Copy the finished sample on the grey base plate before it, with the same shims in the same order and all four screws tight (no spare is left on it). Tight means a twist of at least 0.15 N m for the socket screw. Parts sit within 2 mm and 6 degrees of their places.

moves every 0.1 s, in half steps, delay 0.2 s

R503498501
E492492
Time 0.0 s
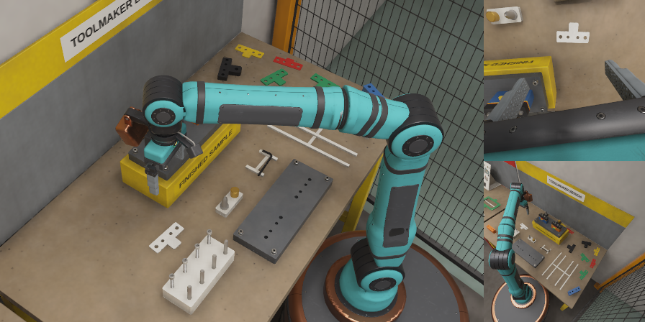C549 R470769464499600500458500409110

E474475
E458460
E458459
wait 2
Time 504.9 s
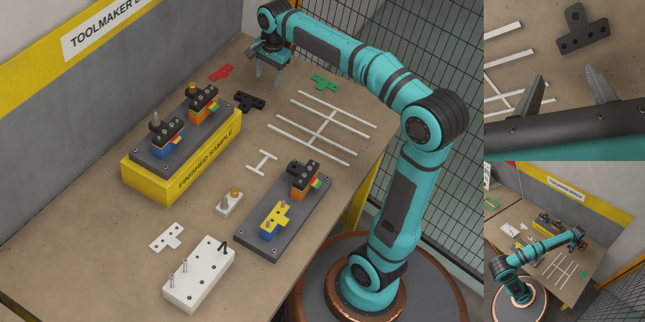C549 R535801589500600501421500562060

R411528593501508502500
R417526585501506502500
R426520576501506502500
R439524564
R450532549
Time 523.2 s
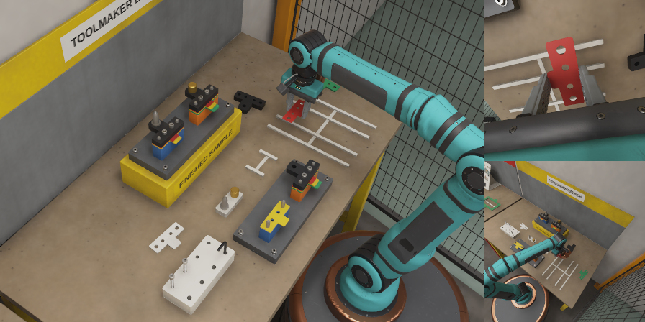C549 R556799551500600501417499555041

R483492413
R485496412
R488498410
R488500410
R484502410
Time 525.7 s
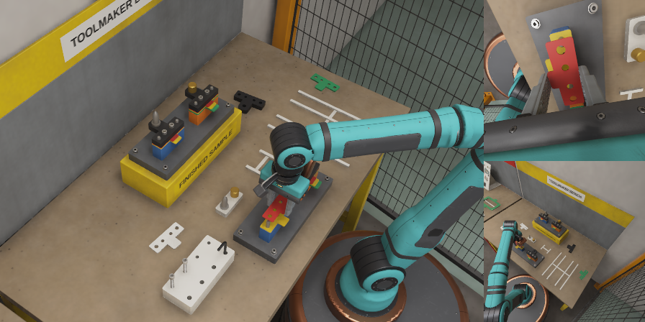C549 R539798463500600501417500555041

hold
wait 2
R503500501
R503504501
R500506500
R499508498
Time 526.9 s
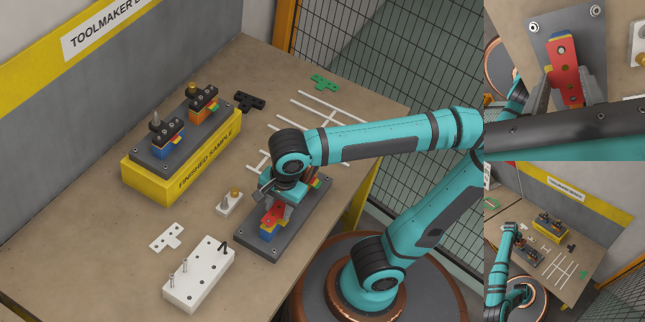C549 R538802463500600501417500555041

R502506499
R500506500
R500506500
R500508500
R502508499
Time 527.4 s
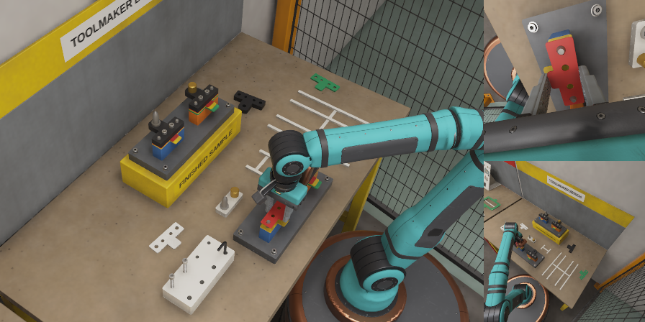C549 R538804463500600501417500555041

R502508499
R500506500
R502506499
R502506499
hold
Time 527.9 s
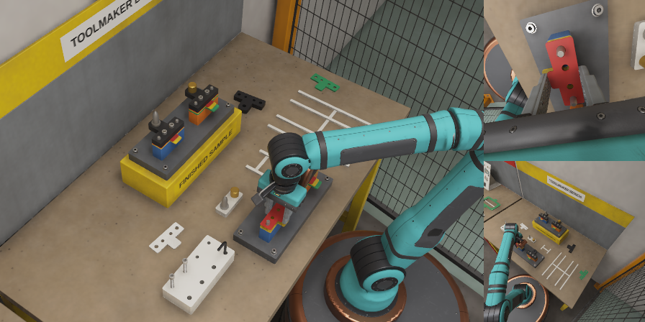C549 R538806463500600501417500555041

hold
R502498499
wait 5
R502496499500500500517
hold
hold
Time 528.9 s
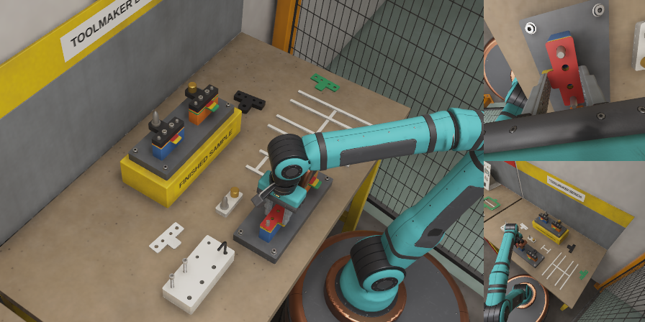C549 R538807463500600501417500555042

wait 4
R503488501501500502532
R503474501
R501456502
R500444507500498500500
R509448535500490500500
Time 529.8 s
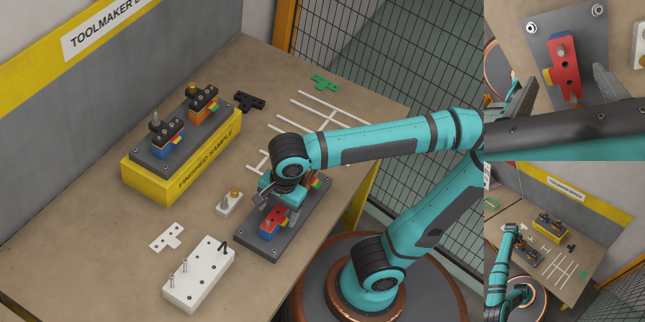C549 R538805463500600501417499555089

R516458568500480500500
R526476600500470500500
R529488617502466499500
R534498622502462499500
R536500622502462499500
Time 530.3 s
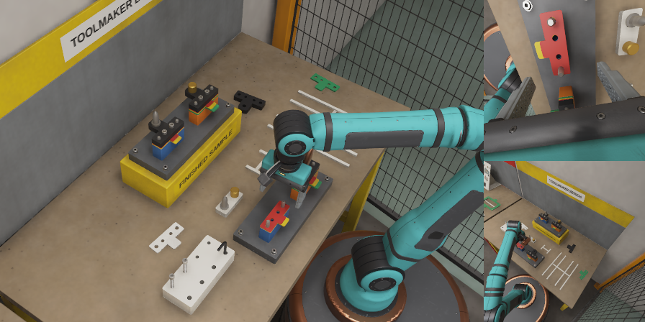C549 R540795473499600501411499546090

R536498621502462499500
R537496623502464499500
R535496627504462499500
R534498630504462499500
R532498631504462499500
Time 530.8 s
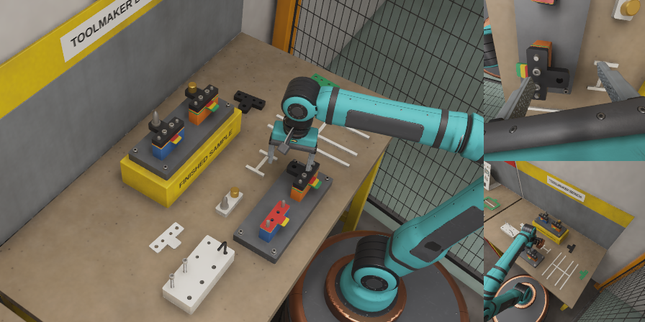C549 R548795500500600500402500519090

R532500630502462500500
R530500633502462500500
R531500635502460500500
R527502629504460500500
R519506619504460499500
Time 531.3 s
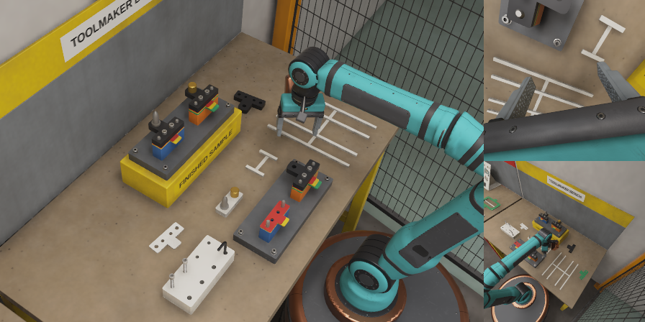C549 R554794528499600500400499490090

R495510602502460498500
R472514588502460499500
R452518574503460499500
R443520567503460499500
R438518560500460500500
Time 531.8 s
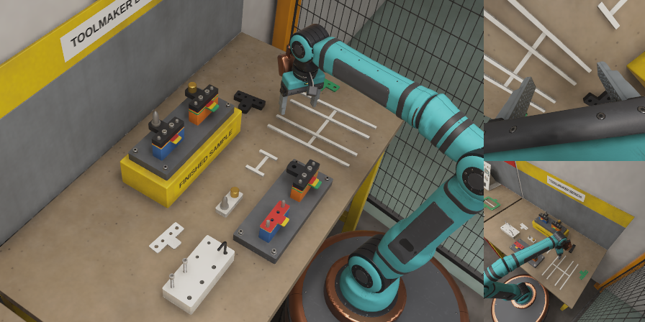C549 R556796553499600500408499460090

R435518559500460500500
R431518559502460501500
R429520559502460501500
R430518558502462501500
R434514555500462500500
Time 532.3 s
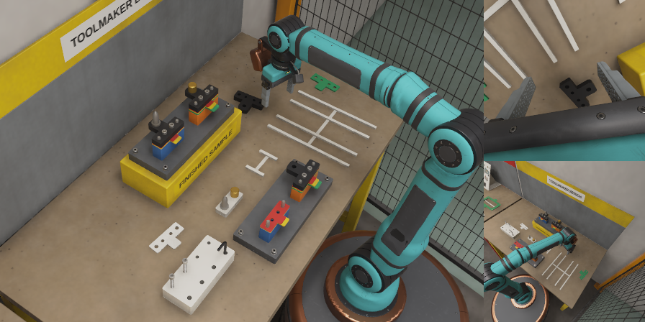C549 R542800568500600500425500434090

R440512550500466500500
R446514545500468500500
R458526534501476502500
R471538525501482502500
R485544514501490502500
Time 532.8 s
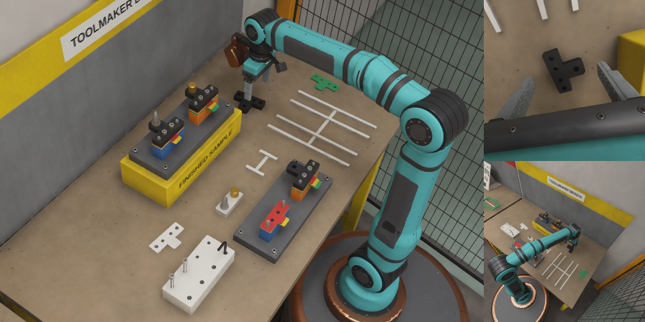C549 R527804580500600500446500416090

R496542505
R500530500
R501520497
R501510497500500500500
hold
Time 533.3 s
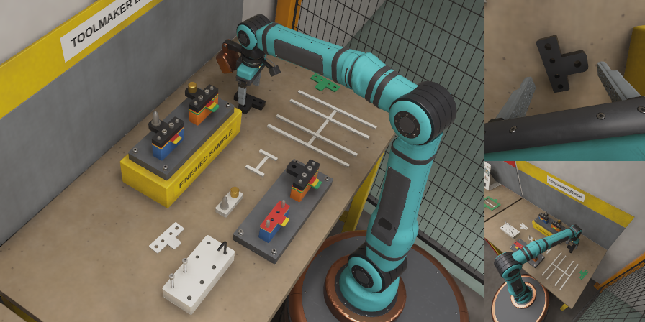C549 R523813584499600500454500411090

hold
hold
R499500498
R496504497
R495508496
R496510497
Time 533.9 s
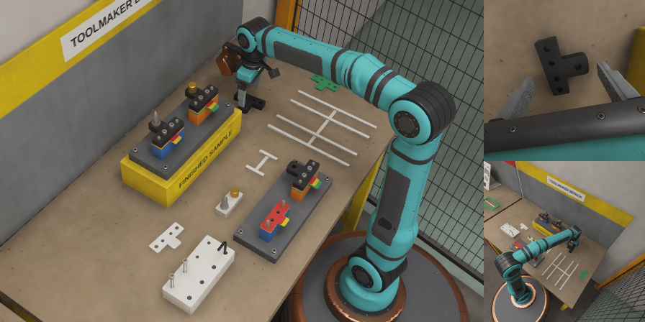C549 R523815584499600500454500411090

R498512496
R499512498
R499512498
R499510498
R501510497
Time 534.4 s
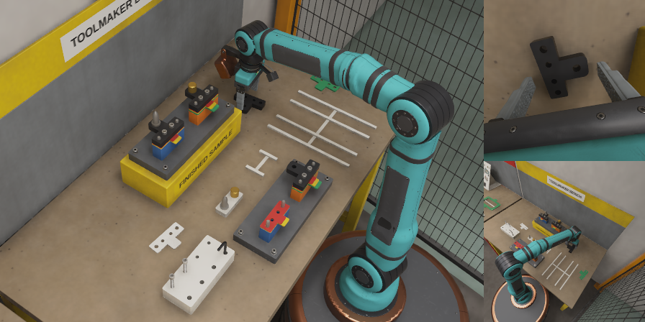C549 R522818583499600500454500411090

R502510499
R502512499
R502512499
R501510497
R501510497
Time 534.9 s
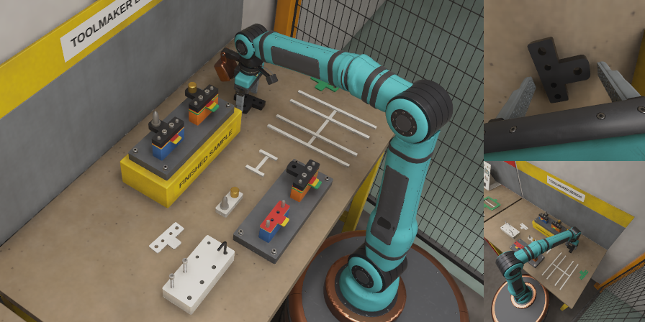C549 R522821584499600500454500411090

R501510497
R502512499
R502510499
R502506499
R501502497
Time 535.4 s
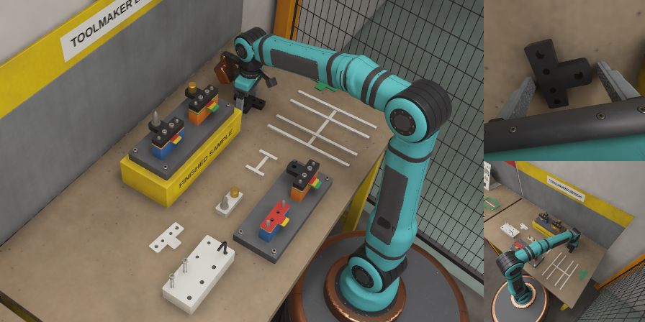C549 R522824584499600500454500411090

hold
hold
hold
R501496497500500500460
R501496497500500500460
R502498499500500500460
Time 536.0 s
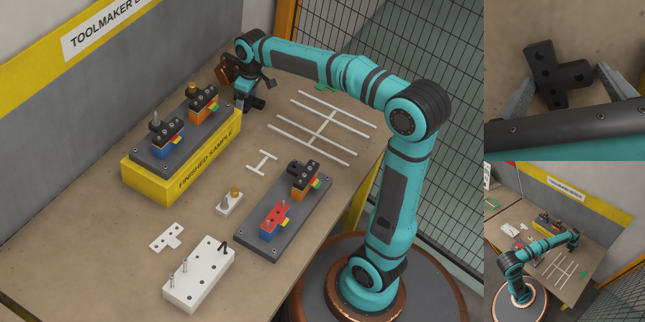C549 R522825584499600500454500411090

R502498499500500500490
R502498499500500500490
R502498499500500500490
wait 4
R501488497
R502478499
R502466499
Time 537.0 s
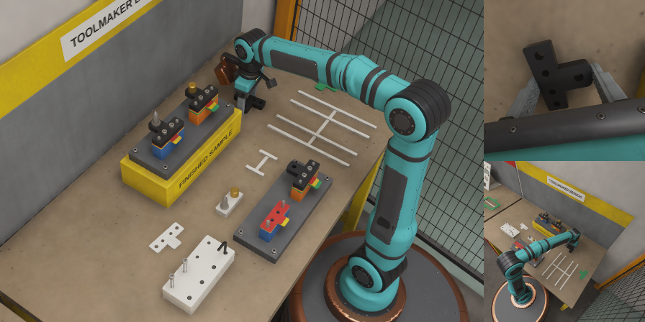C549 R522825584499600500454500411072

R502460499
R499462498
R499470498
R501480497
hold
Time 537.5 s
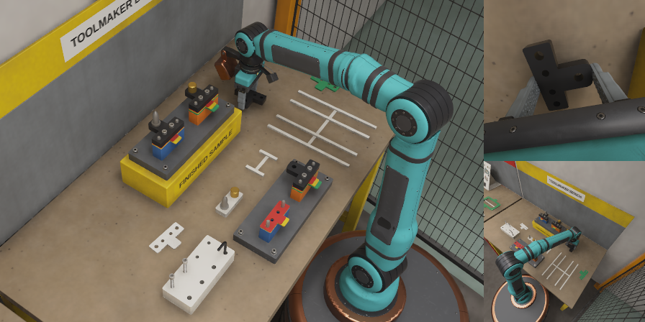C549 R522819584499600500454500411072

hold
hold
R507486496
R514476493
R522460486
R530448480
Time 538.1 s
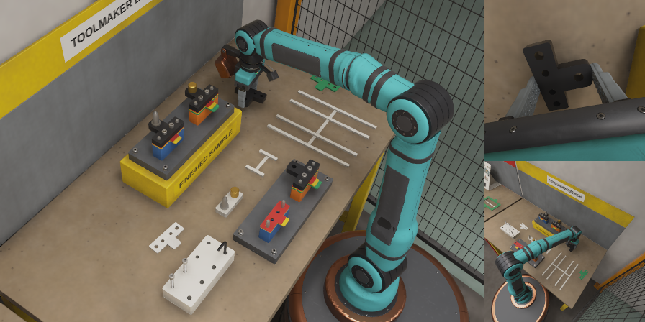C549 R522817584499600500454500411072

R540436472502506499500
R549432465502512499500
R552438456500524500500
R549450452500532500500
R543464452500538500500
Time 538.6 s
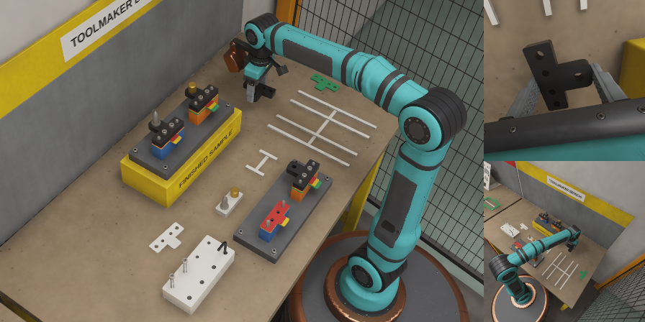C549 R529807579499600500451500413072

R541474454500538500500
R541480458500540500500
R541480458500540500500
R542480457500540500500
R544480456500540500500
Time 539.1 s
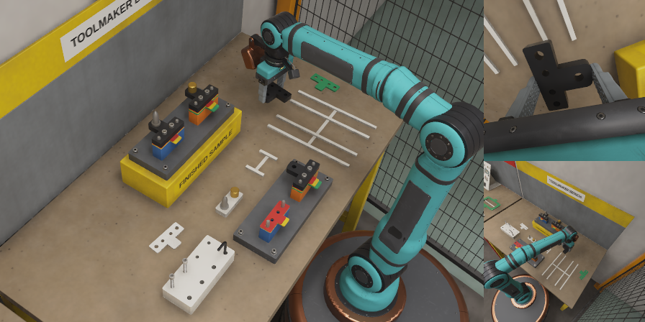C549 R539800570499600500429500430072

R544480456500540500500
R545482455501538498500
R541480454501538498500
R539480450500540500500
R532480442500540500500
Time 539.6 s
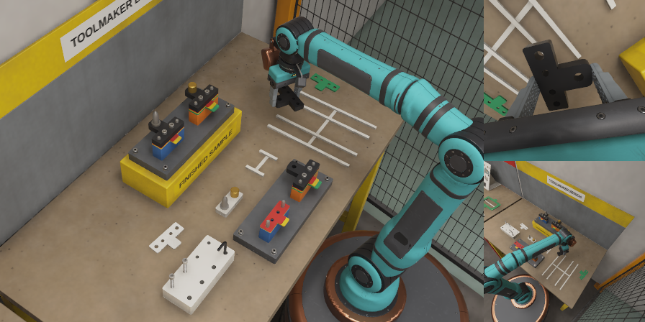C549 R549797560499600501411499455072

R526482433500540500500
R514486423500538500500
R505490415500534500500
R490492409500530500500
R480492405500526500500
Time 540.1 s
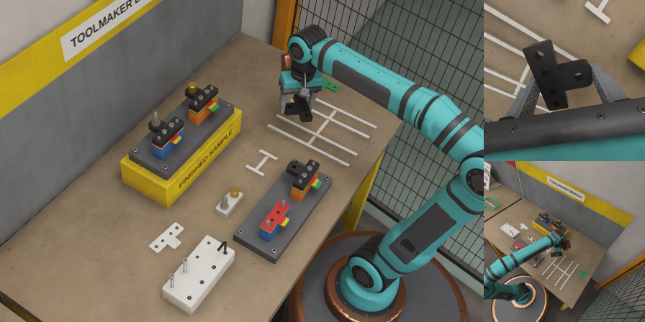C549 R555794547499600501401499484072

R474492406498524500500
R472492407498524500500
R472494409498524500500
R473496407498522500500
R475496404498522500500
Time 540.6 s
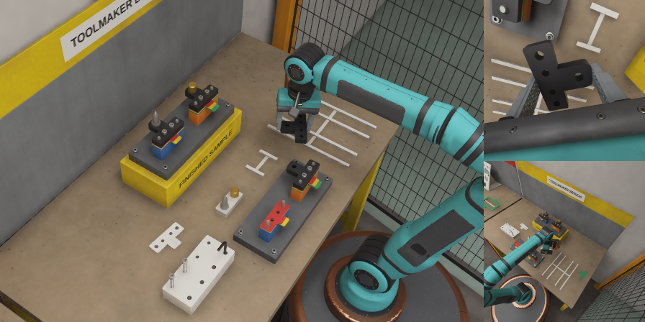C549 R551793527500600502400500506072

R473494403498522500500
R474492403500522502500
R476494405500522502500
R477496405498522500500
R477498403498524501500
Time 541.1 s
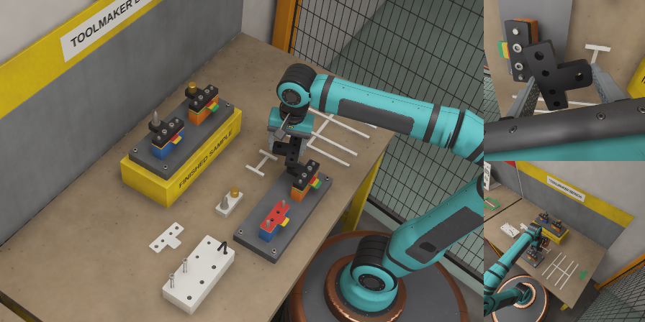C549 R545793506500600502403500524072

R475496403498524501500
R474496405498522501500
R473496407498522501500
R470498410498522501500
R474498415498520501500
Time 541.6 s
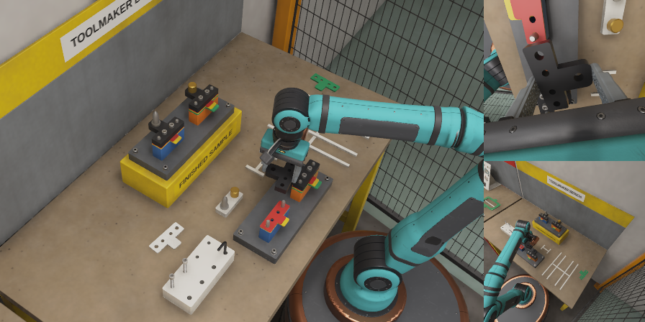C549 R539793485500600502409499541072

R476500426497518499500
R484510449497512499500
R491520470
R498520487500502500500
R501514494
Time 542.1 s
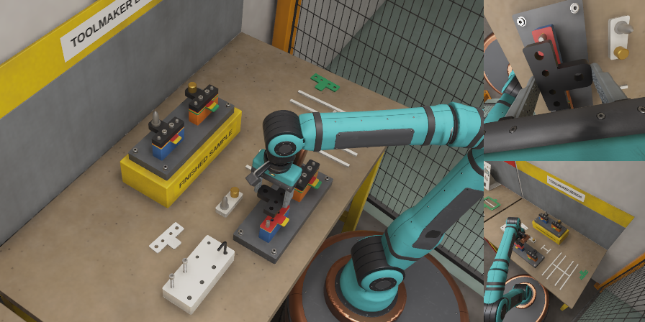C549 R534794468500600502416499555072

R502506499
hold
hold
hold
hold
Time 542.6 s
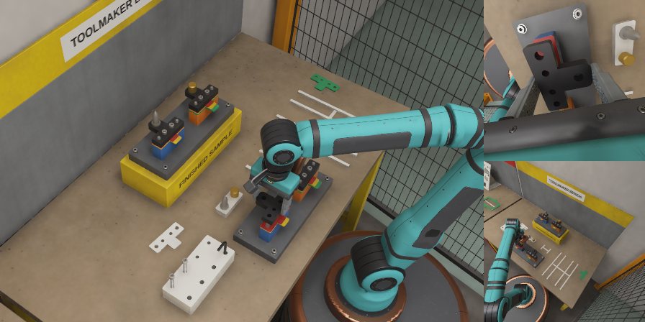C549 R533798466500600502417499555072

R504498499498500501500
R506500501
R504502499
R502502499
R502504499
R502504499
R503502501
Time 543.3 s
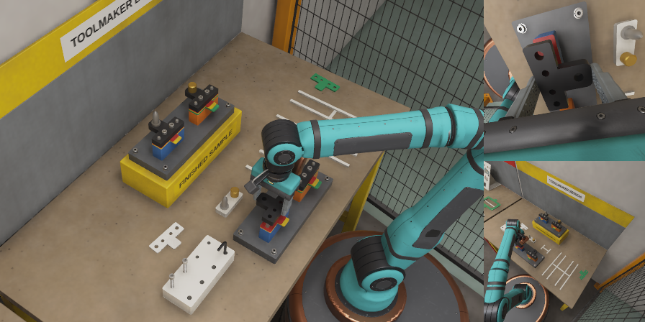C549 R534799467500600501417499555072

R503500501
R504500499
R503502498
R503504498
R502506499499500498500
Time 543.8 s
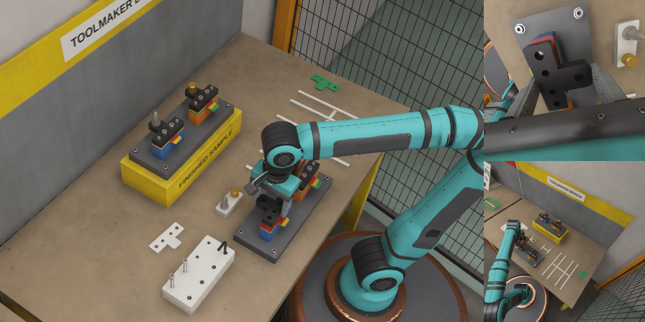C549 R534801467499600501417499555072

R502504499
R502504499
R502504499
R503504498
R502502499
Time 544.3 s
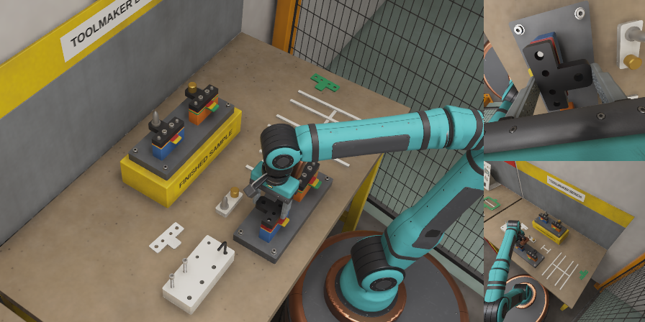C549 R534803466500600501417500555072

R503502501
R503502501
R503504501
R502504499
R502504499
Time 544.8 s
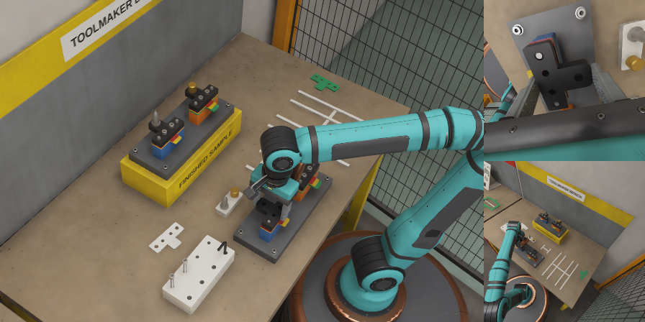C549 R534805467500600501417500555072

R502502499
R503502501
R502496499
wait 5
R502498499498500501514
R502498499498500501512
hold
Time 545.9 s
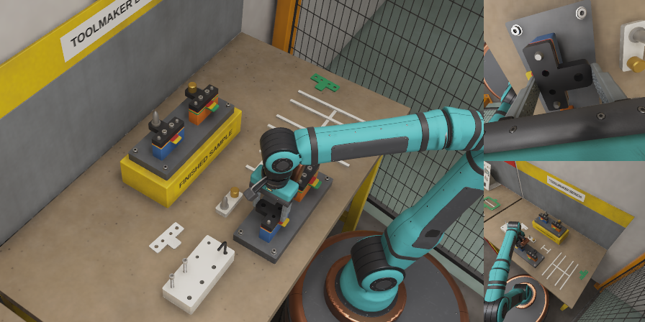C549 R534806466500600501417500555072

hold
hold
hold
R503488501
R503476501503500501500
R502458499
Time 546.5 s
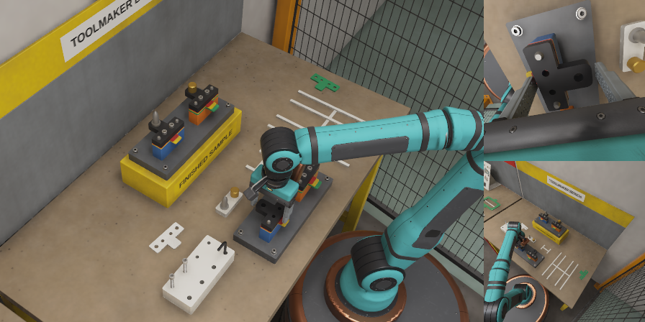C549 R534806466500600500417500555084

R496444493503498501500
R473446477500490500500
R446456459500480500500
R428476439500472500500
R418490428500468500500
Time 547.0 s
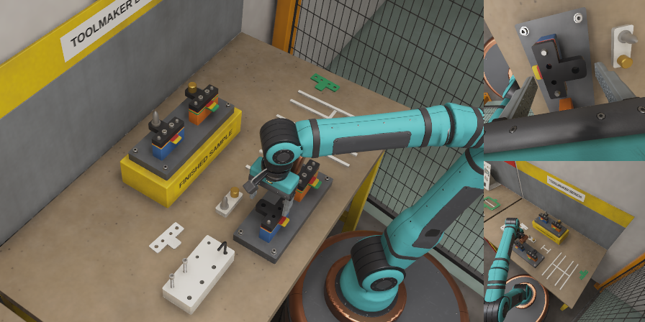C549 R531796464499600501415499553084

R413498426500464500500
R408502430500464500500
R406504432500464500500
R406504432498464501500
R408502430498464501500
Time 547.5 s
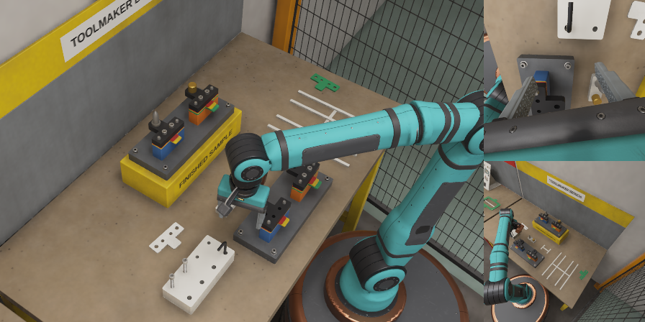C549 R512794450500600502404499529084

R410498431498464500500
R417498434500466500500
R424498441500468500500
R436502449500474502500
R444506460498478502500
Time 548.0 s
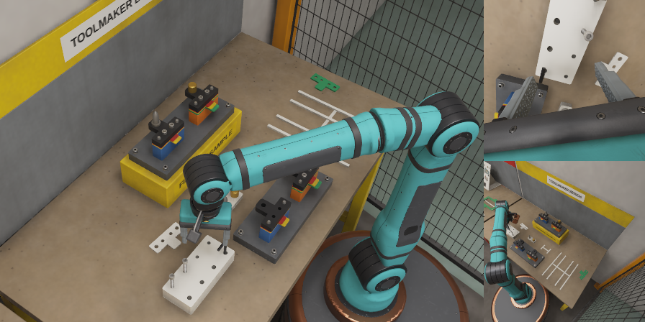C549 R492795434500600502400500502084

R463516474
R481524486498492500500
R494524495
R500516500
R502508500
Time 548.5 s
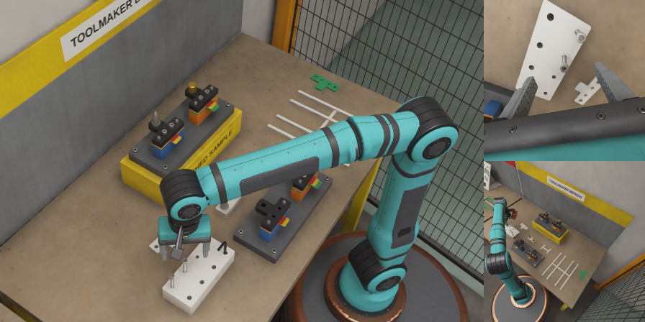C549 R482798427500600501401500489084

hold
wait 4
R504496502
R504496504
hold
hold
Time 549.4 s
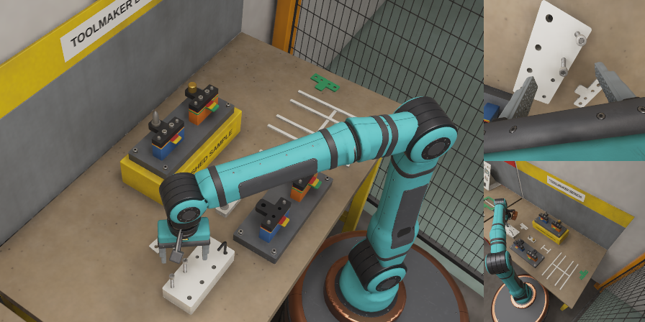C549 R482800427500600501401500489084

hold
R504500498500500500460
R504504496500500500460
R504508496500500502460
R502508498500500502465
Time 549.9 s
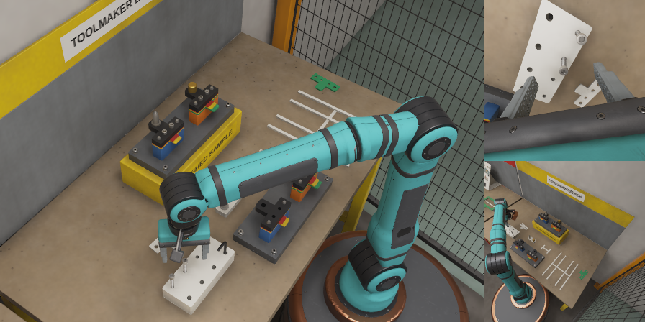C549 R482801427500600501401500489070

R502508500
R502508502
R502510502
R502510500
R502506500
